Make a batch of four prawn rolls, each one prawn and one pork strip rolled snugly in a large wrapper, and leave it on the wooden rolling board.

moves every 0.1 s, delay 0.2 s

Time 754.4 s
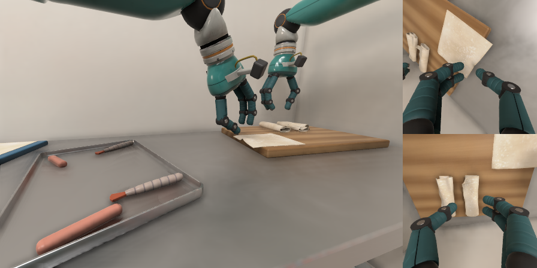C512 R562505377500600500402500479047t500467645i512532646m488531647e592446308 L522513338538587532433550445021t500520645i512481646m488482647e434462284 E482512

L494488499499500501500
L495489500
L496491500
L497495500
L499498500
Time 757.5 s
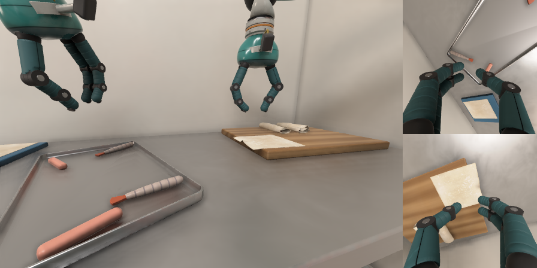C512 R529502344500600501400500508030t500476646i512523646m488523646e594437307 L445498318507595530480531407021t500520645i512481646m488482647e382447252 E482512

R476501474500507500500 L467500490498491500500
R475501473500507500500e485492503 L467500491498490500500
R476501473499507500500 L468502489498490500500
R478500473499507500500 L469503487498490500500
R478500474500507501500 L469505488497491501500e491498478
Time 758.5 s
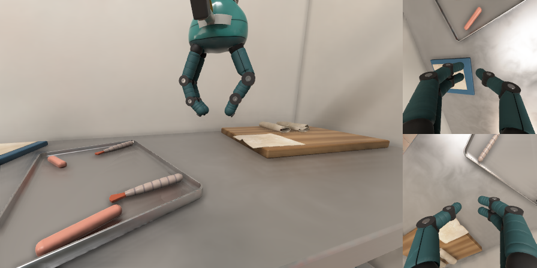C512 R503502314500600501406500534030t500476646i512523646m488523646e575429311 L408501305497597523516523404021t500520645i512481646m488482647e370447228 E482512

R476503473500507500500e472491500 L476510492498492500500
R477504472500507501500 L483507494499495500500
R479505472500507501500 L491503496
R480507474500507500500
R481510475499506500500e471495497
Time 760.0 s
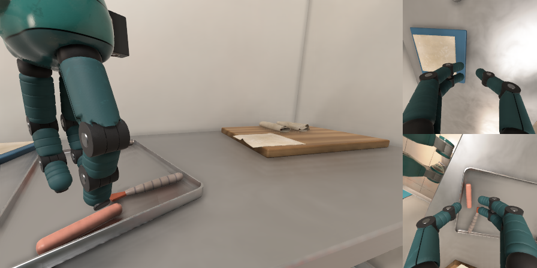C512 R475517278500600500420500560030t500476646i512523646m488523646e537427306 L394508299494598519529519406021t500520645i512481646m488482647e367450219 E482512

R495507500500503500500i500496500
R496509501500502500500t500505500i500496500m500496500
R497508501t500501500i500499500m500499500
R499509500t500506498i500496499m500496499
R500507500t500501500i500498500m500498500
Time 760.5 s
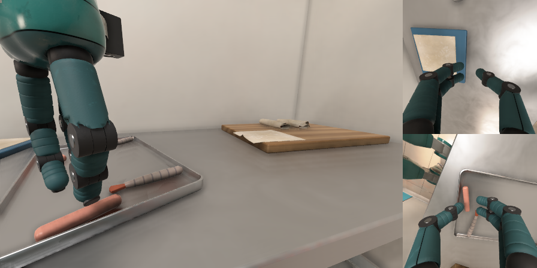C511 R474513282500600500422500562022t500480645i512519646m488519646e536423311 L395502302494598519529520406021t500520645i512481646m488482647e368445223 E482512

R499505500t500505498i500496499m500496499
R499504500t500510497i500492498m500492498
R499503500t500501500i500499500m500499500
R499503500t500504499i500497499m500497499
R498503501t500493503i500504502m500504502
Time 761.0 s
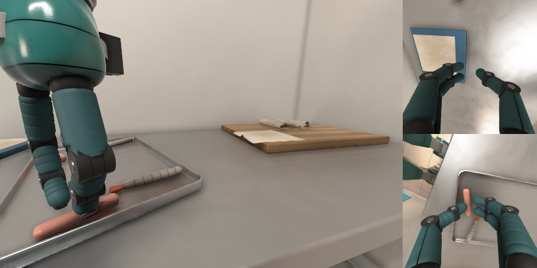C512 R473521278500600500422500563007t500489643i512513645m488513645e533429308 L394506299494598519529519406021t500520645i512481646m488482647e367449220 E482512

Rt500492503
R499502501t500491503
Rt500492503
Rt500493503m500501500
hold
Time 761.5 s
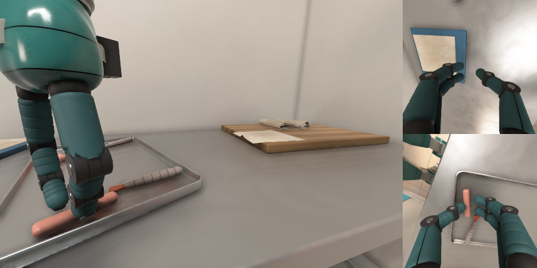C512 R472521279500600500422500563019t500480646i512517647m488516647e533430308 L394506299494598519529519406021t500520645i512481646m488482647e367449220 E482512

Rt500499501
hold
Rt500501500
R501500500
R501498499t500502500
R501497499
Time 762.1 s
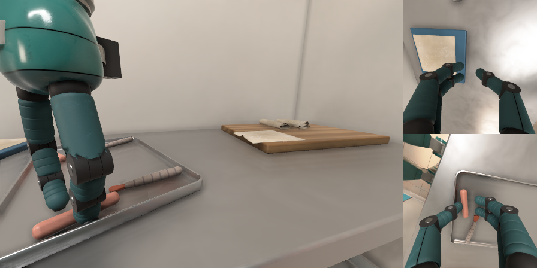C512 R472521279500600500422500563021t500479647i512517647m488517647e533430308 L394506299494598519529519406021t500520645i512481646m488482647e367449220 E482512

R501497499t500503499
hold
R501499500
hold
hold
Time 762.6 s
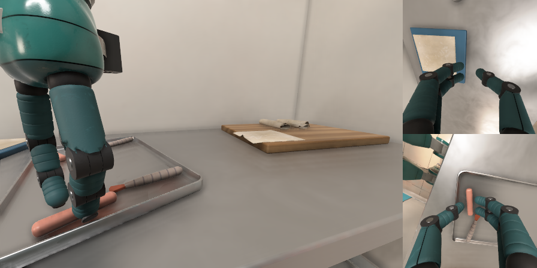C512 R473520278500600500422500563018t500481646i512517647m488517647e534429308 L394506299494598519529519406021t500520645i512481646m488482647e367449220 E482512

hold
R500502501
R501504502
R500504502
R499504500
R499504500
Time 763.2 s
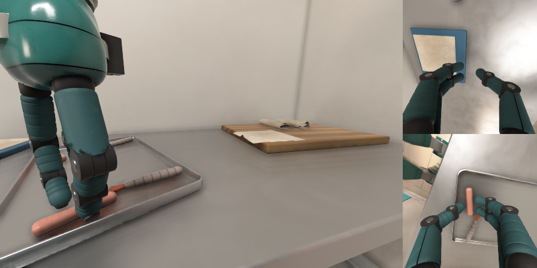C512 R473521279500600500422500563018t500482646i512517647m488517647e534429308 L394506299494598519529519406021t500520645i512481646m488482647e367449220 E482512

R500504500
hold
hold
Rt500505500i500495500m500495500
hold
Rt500505500i500495500m500495500
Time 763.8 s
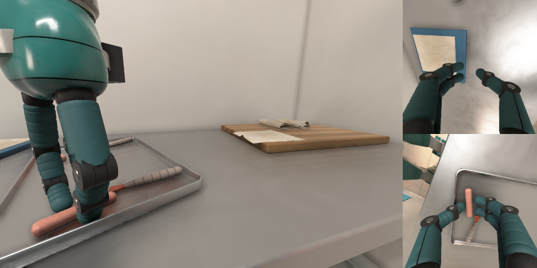C512 R473522279500600500422500563018t500482646i512517647m488517647e533430308 L394506299494598519529519406021t500520645i512481646m488482647e367449220 E482512

Rt500505500i500494500m500495500
Rt500501500i500497500m500497500
Rt500504499i500497499m500497499
Rt500505497i500497498m500496498
hold
Rt500507497i500495498m500495498
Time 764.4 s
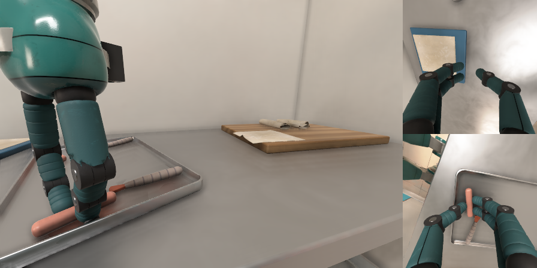C512 R473522279500600500422500563009t500486646i512512647m488512647e533430308 L394506299494598519529519406021t500520645i512481646m488482647e367449220 E482512

Rt500506498
hold
hold
R501496500e502495498
R501489501
R503482503500499500500
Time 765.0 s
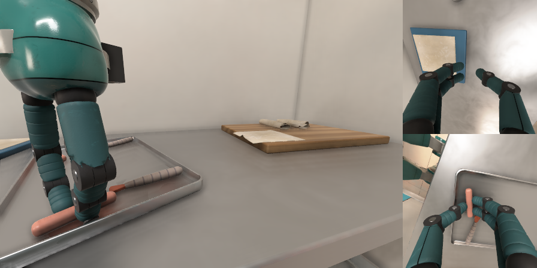C512 R473522279500600500422500563008t500487645i512512647m488512647e533430308 L394506299494598519529519406021t500520645i512481646m488482647e367449220 E482512

R505478506500498500500
R511481510500496500500
R516487514500493500500
R519491516500492500500e526498504
R520493518500492500500
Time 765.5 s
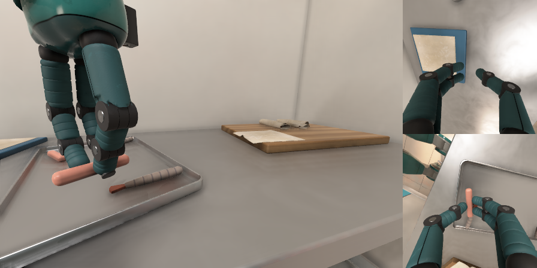C512 R478512283499600500418499557008t500487645i512512647m488512647e543426309 L394506299494598519529519406021t500520645i512481646m488482647e367449220 E482512

R519496518500492499500
R518499518500492499500
R518498517500492500500
R519498516500492500500
R520498517500492500500e524502499
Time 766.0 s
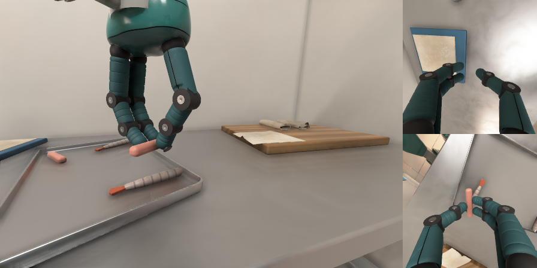C512 R488510293499600500410500544008t500487645i512512647m488512647e558429311 L394506299494598519529519406021t500520645i512481646m488482647e367449220 E482512

R520499517500493500500
R518499518500493499500
R518500519500492499500
R519499518500492500500
R520498517501493500500
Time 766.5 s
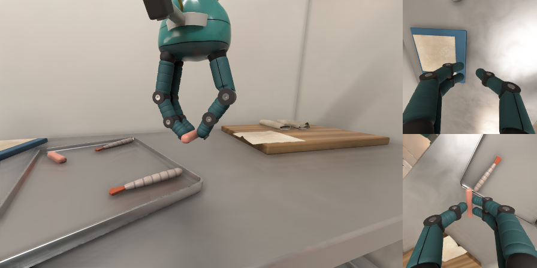C512 R498510302500600500405500532008t500487645i512512647m488512647e568431310 L394506299494598519529519406021t500520645i512481646m488482647e367449220 E482512

R520499517501493499500
R518500517500493500500
R518500518500493500500
R519500519500493499500e518503494
R518500519500493500500
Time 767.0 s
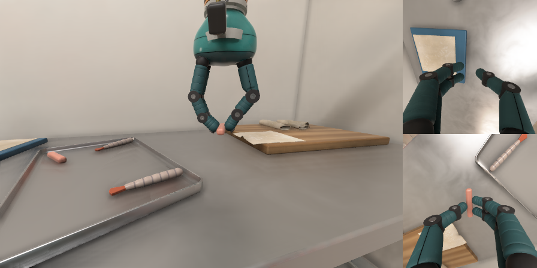C512 R509509311499600500402500518008t500487645i512512647m488512647e581434309 L394506299494598519529519406021t500520645i512481646m488482647e367449220 E482512

R517499519500493500500
R517499518501493500500
R517501517501493500500
R518501518500494500500
R519501520500494499500
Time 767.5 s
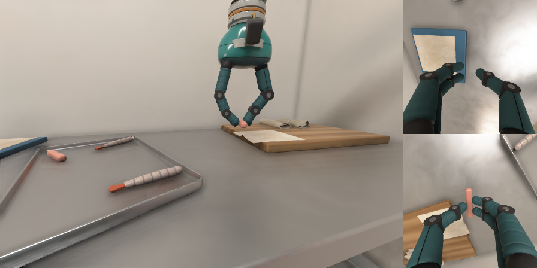C511 R520505327499600500400499502008t500487645i512512647m488512647e592433310 L395502302494598519529519406021t500520645i512481646m488482647e368445223 E482512

R518503520500494499500e509503496
R516505519500494500500
R515507519500494500500
R515509520501495500500
R514510520501495500500
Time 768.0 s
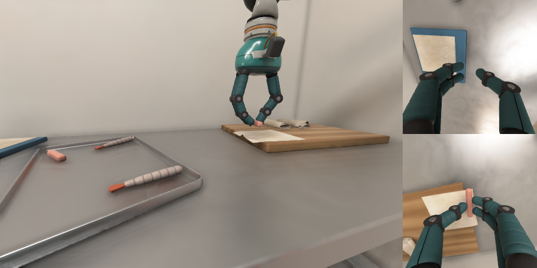C511 R529506337500600500400500492008t500487645i512512647m488512647e596435308 L395502302494598519529519406021t500520645i512481646m488482647e368445223 E482512

R513510519500495500500
R511508514500496500500
R508506509500497500500
R504502505
hold
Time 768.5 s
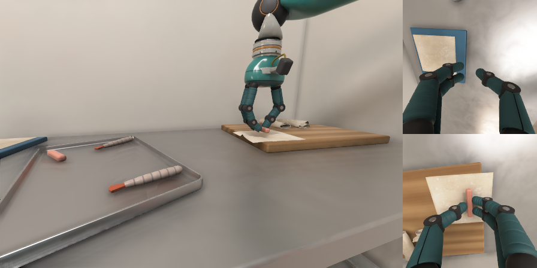C511 R536511346500600500402500483008t500487645i512512647m488512647e599440308 L395502302494598519529519406021t500520645i512481646m488482647e368445223 E482512

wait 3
R499502501
R498503501
R498504501
R499504500
R500504500
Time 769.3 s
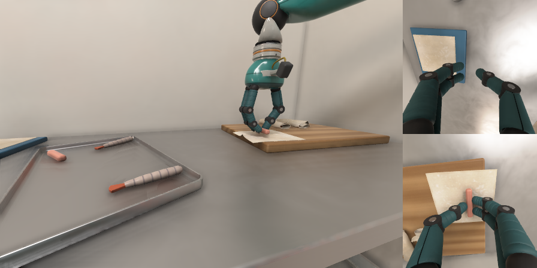C511 R536512347500600500402500482008t500487645i512512647m488512647e598440309 L395502302494598519529519406021t500520645i512481646m488482647e368445223 E482512

hold
R500501500
hold
hold
hold
Rt500503499i500498499m500498499
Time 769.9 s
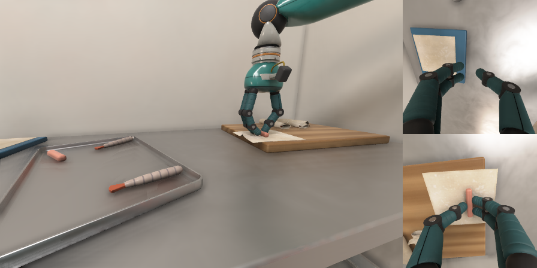C511 R536514347500600500402500482008t500487645i512512647m488512647e598440309 L395502302494598519529519406021t500520645i512481646m488482647e368445223 E482512

Rt500501500i500499500m500499500
Rt500498500i500502500m500502500
Rt500497500i500503500m500503500
Rt500496500i500504500m500504500
Rt500496500i500504500m500504500
Ri500504500m500504500
hold
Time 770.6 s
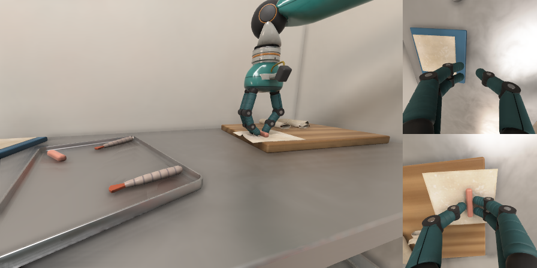C511 R536514347500600500402500482014t500483646i512515647m488515647e598440309 L395502302494598519529519406021t500520645i512481646m488482647e368445223 E482512

hold
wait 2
R500499500
R500498500
R500495500e499495499
R500492499
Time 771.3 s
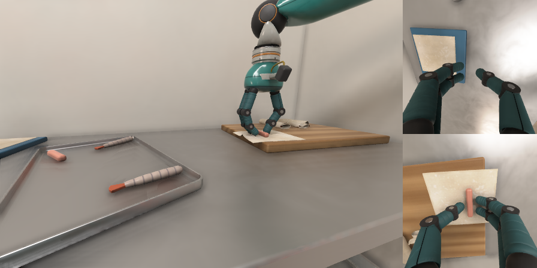C511 R536514347500600500402500482020t500481646i512518647m488518647e598440309 L395502302494598519529519406021t500520645i512481646m488482647e368445223 E482512

R500489498500501500500
R499488497500502500500
R497487496500502500500
R498490496500502500500
R499495498
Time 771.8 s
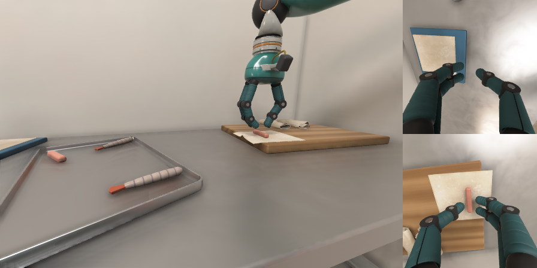C512 R535512342500600500401500485020t500481646i512518647m488518647e598442303 L394506299494598519529519406021t500520645i512481646m488482647e367449220 E482512

hold
hold
R495499496500503500500t500496500i500504500m500504500
R490499492500506500500t500495500i500505500m500505500
R484498488500509500500 L500500500
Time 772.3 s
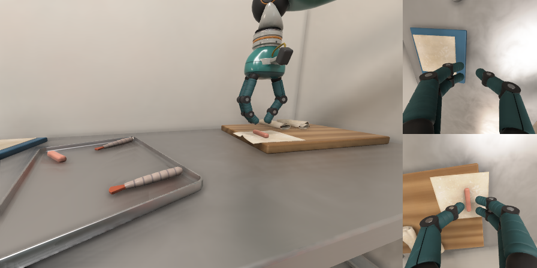C512 R534510340499600500401500488021t500480646i512519647m488519647e598441303 L394506299494598519529519406021t500520645i512481646m488482647e367449220 E482512

R480498485500511500500
R478497482500513500500
R478497481500513500500e486491504
R478497481500513500500
R479498482499513500500
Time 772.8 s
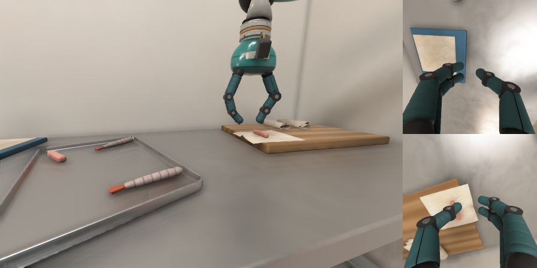C512 R523509332500600500400500509030t500476646i512523647m488523647e592439305 L394506299494598519529519406021t500520645i512481646m488482647e367449220 E482512

R478499482499514500500
R478499482500514500500
R478500481500514500500
R479501480500514501500
R481501480500514501500e483491503
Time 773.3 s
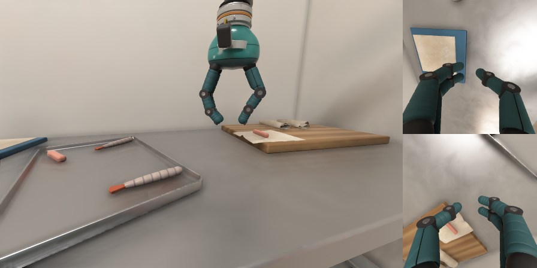C512 R511508322500600500406500535030t500476646i512523647m488523647e583435309 L394506299494598519529519406021t500520645i512481646m488482647e367449220 E482512

R481502480500515500500
R480504480500515500500
R481507480499515500500
R481504480499514500500
R481503479500514500500e478493500
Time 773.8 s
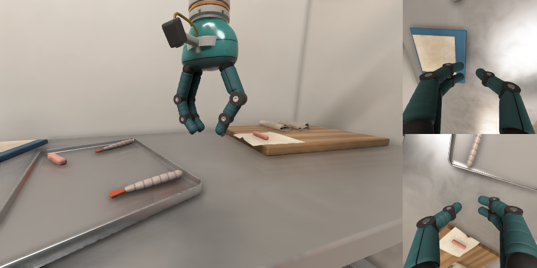C512 R500511310500600500420500560030t500476646i512523647m488523647e572433311 L394507299494598518529519406021t500520645i512481646m488482647e367450220 E482512

R482504479500514501500
R483507478500514501500
R483509479500512500500
R483512482500510500500
R485511488500508500500e479499500
